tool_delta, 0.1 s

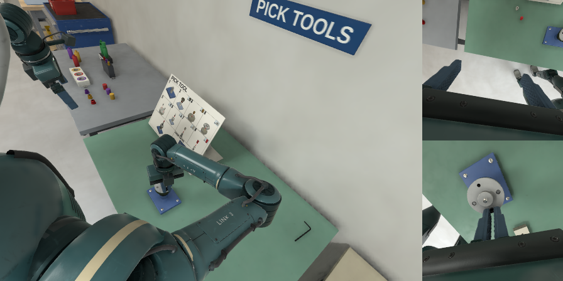R -87 645 426, 0 100 0, 92 0 40, 7. L -396 367 559, 9 95 28, 57 19 -80, 110. Base. Camera 747, 8 68 73, 99 -11 0

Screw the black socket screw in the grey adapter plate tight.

R500497500500500547493 L500500500 B500500500
